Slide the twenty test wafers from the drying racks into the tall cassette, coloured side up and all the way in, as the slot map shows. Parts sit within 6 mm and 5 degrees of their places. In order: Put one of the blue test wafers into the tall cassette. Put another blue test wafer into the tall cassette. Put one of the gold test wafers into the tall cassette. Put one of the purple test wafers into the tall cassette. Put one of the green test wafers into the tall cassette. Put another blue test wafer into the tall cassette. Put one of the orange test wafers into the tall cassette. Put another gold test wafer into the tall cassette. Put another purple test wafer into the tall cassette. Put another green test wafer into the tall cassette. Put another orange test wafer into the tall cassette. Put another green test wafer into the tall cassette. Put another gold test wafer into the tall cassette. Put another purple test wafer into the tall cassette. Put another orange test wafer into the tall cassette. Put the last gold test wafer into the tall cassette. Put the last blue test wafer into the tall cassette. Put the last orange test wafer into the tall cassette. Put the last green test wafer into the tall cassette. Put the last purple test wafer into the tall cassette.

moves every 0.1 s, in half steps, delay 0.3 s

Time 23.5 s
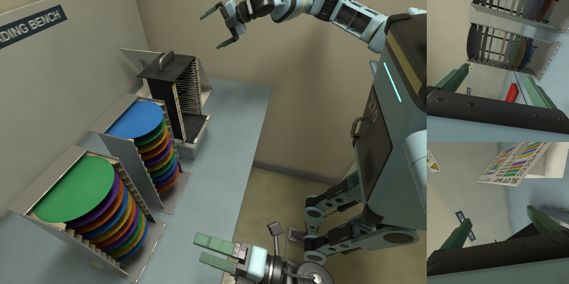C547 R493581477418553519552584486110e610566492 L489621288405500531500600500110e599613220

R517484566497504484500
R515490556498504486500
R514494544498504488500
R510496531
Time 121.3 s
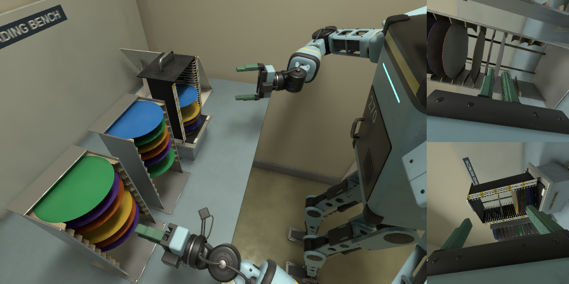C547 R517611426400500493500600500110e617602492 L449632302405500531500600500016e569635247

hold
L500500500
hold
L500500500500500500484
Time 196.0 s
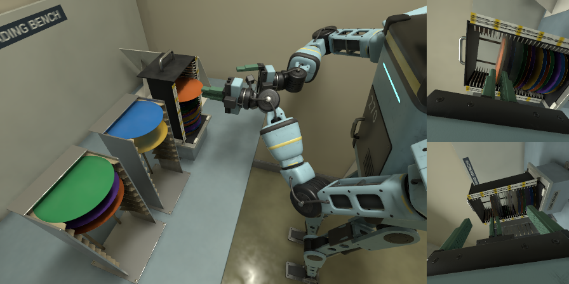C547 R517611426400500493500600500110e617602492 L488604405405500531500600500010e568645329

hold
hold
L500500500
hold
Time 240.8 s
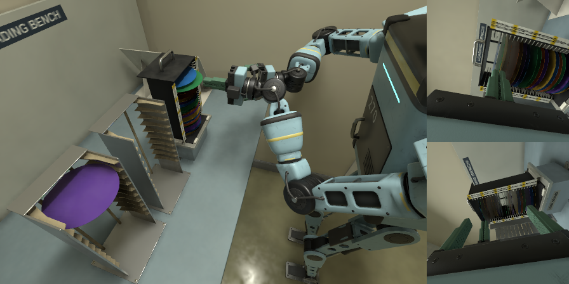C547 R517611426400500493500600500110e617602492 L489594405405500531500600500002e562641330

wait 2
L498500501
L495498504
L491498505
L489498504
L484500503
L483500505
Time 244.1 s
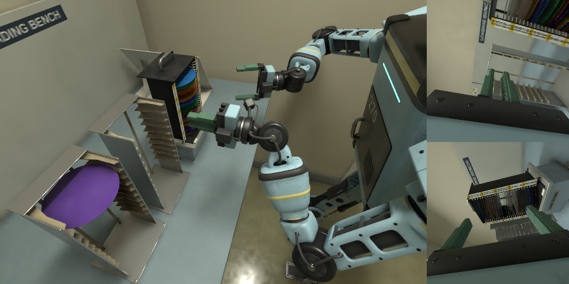C547 R517611426400500493500600500110e617602492 L480595357405500530500600500016e559647290

L468504403
L465502402
L462500401
L464502398e525462419
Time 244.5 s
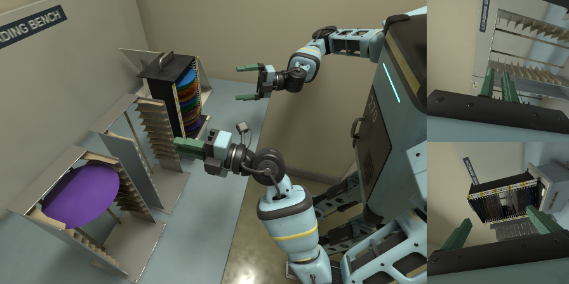C547 R517611426400500493500600500110e617602492 L473596333405500531500600500016e562642265

L464504400
L456504420
L444502442
L441504472
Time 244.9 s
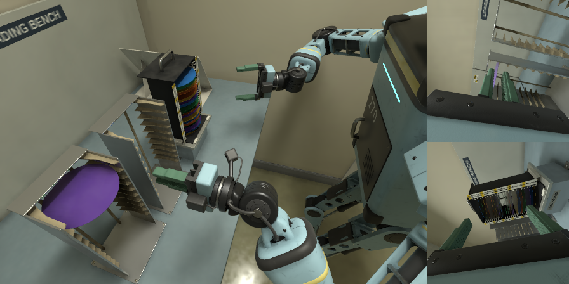C547 R517611426400500493500600500110e617602492 L465597311405500530500600500016e567634247

L442502497
L447502512
L454500514
L464502511
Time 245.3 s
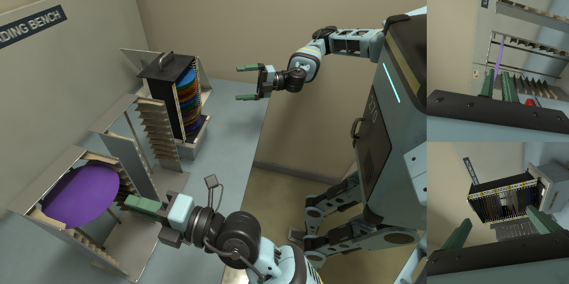C547 R517611426400500493500600500110e617602492 L454597301405500530500600500016e563628245

L475502506
L489502504
hold
hold
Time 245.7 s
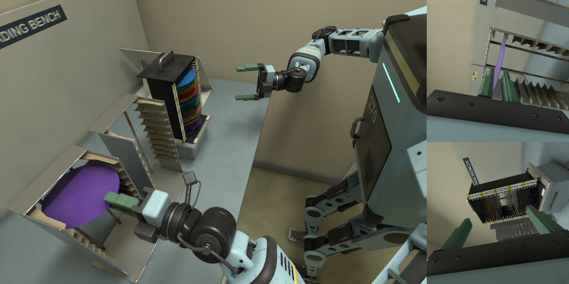C547 R517611426400500493500600500110e617602492 L445597304405500530500600500016e558627249

hold
L500500500500500500484
hold
hold
hold
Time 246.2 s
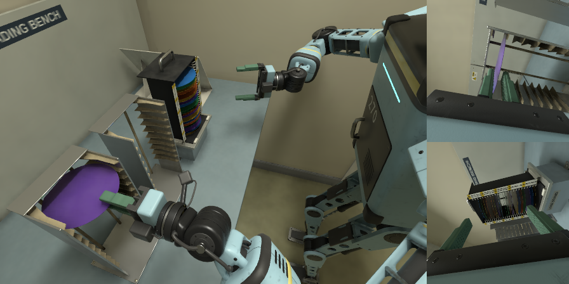C547 R517611426400500493500600500110e617602492 L444597304405500530500600500016e556627249

hold
hold
L506498498
L513496496e508502493
L522496491
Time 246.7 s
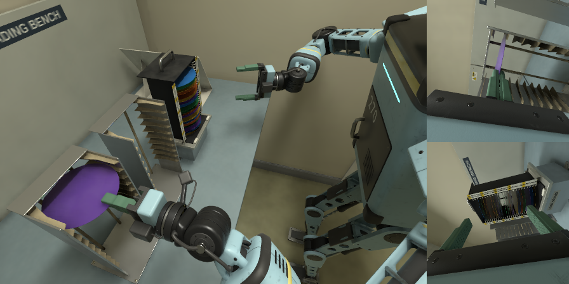C547 R517611426400500493500600500110e617602492 L444598304405500530500600500000e556627249

L531498490
L534498489
L534500487
L532500488
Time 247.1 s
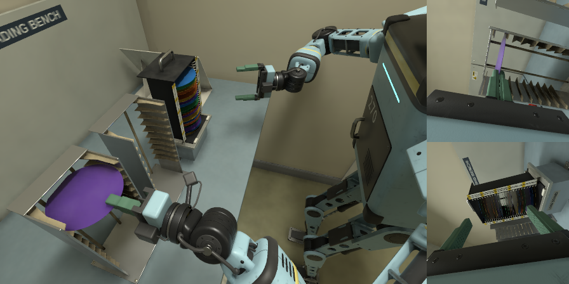C547 R517611426400500493500600500110e617602492 L448597303405500530500600500000e560627247

L532500490e526504483
L534498489
L534498489
L537498491
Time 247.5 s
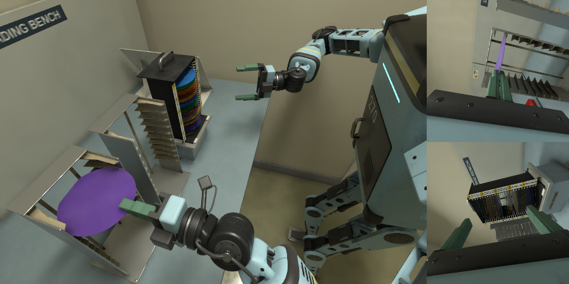C547 R517611426400500493500600500110e617602492 L454597300405500530500600500000e564628243

L543500491
L555500489e545508482
L565500492
L566502509
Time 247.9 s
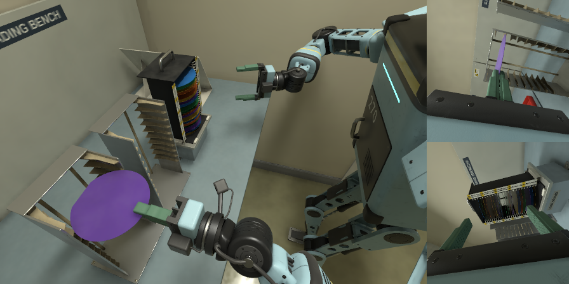C547 R517611426400500493500600500110e617602492 L463597298405500530500600500000e570628239

L561500529
L554500552
L546498572
L538496587e470544564
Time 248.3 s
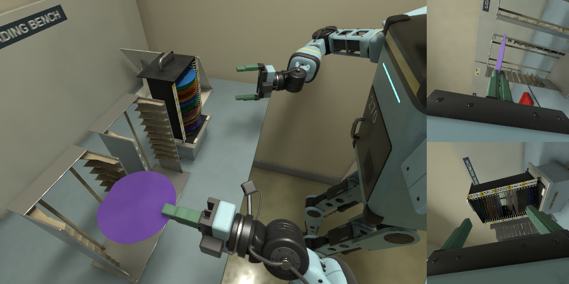C547 R517611426400500493500600500110e617602492 L476597298405500530500600500000e580630236

L532494595
L531492599
L534488601
L534484601500502500500e456532606
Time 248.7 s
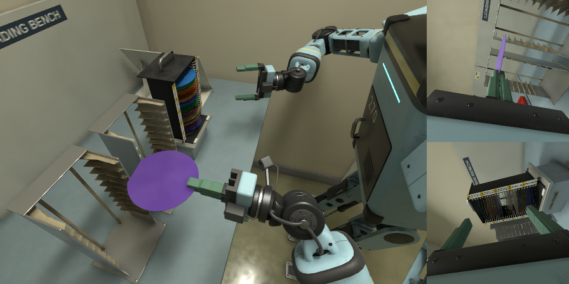C547 R517611426400500493500600500110e617602492 L486596317405500530500600500000e576641250

L532480601
L530482604
L532484603
L532486603
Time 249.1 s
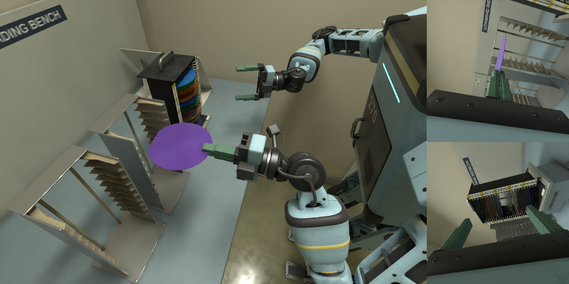C547 R517611426400500493500600500110e617602492 L493593336405500531500600500000e569647266

L531484599
L531484597
L530486595
L532492595
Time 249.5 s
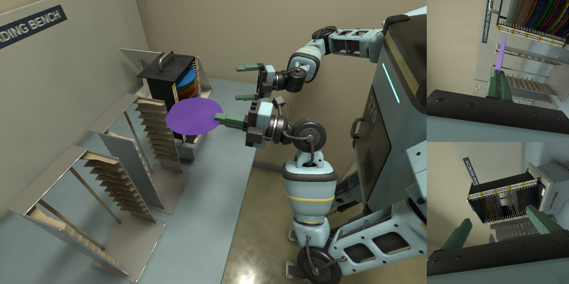C547 R517611426400500493500600500110e617602492 L500589361405500531500600500000e562650296

L530498595
L524498595
L514498590
L490496576
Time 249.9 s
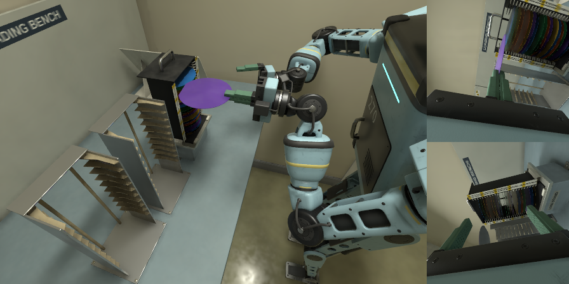C547 R517611426400500493500600500110e617602492 L507588382405500531500600500000e563647316

L469498560
L456498539
L455498523
L466498511
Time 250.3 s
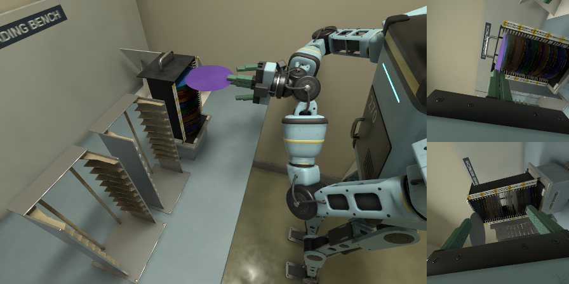C547 R517611426400500493500600500110e617602492 L506587399405500530500600500000e563643328

L479498507
L488500502
hold
hold
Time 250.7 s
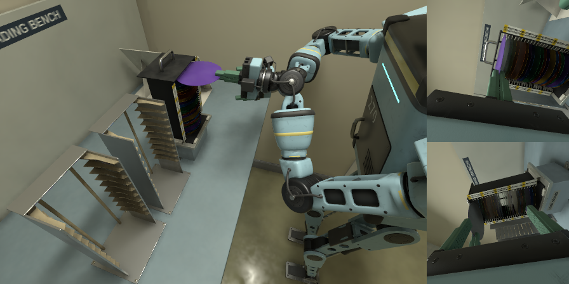C547 R517611426400500493500600500110e617602492 L499586402405500531500600500000e560640330

hold
L496500501
L490500503
L483500505
L475500508
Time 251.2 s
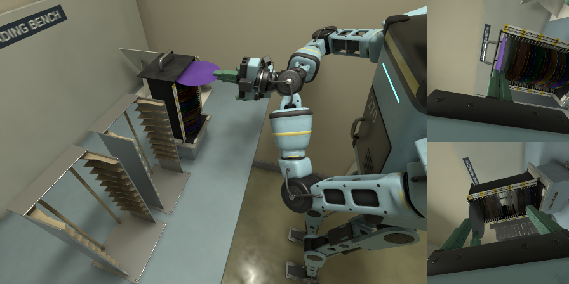C547 R517611426400500493500600500110e617602492 L498586402405500531500600500000e560640330

L469500510
L468500512
L466500513
L464500511
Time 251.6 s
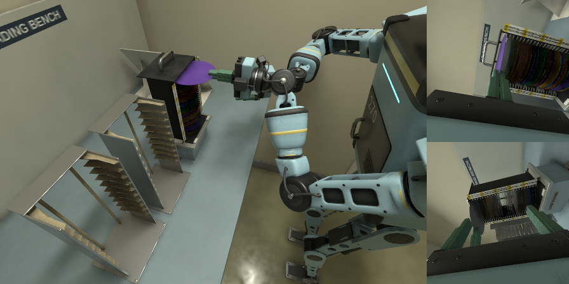C547 R517611426400500493500600500110e617602492 L493587404405500531500600500000e558638330

L461502510
L464504511
L468504510
L473500508
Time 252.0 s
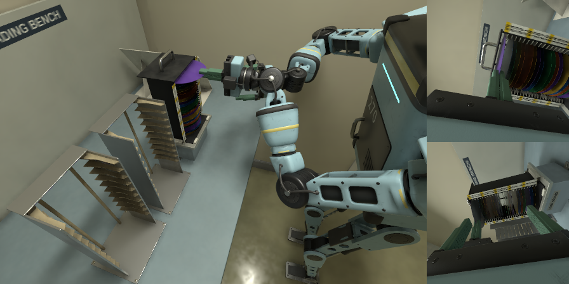C547 R517611426400500493500600500110e617602492 L484587406405500531500600500000e555634332

L479500507
L487502504
L492500502
hold
